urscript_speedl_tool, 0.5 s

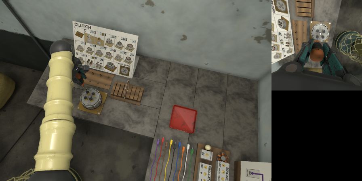R -295 795 421, -2 100 1, -47 0 -88, 31. Base. Camera 1071, 0 91 40, 100 0 0

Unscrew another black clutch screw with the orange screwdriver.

speedl(in_tool([0.003, 0.001, 0.000, 0.04, 0.01, 2.18]), a=5)
rq_move(254)
set_base([0.000, 0.000, 0.000])
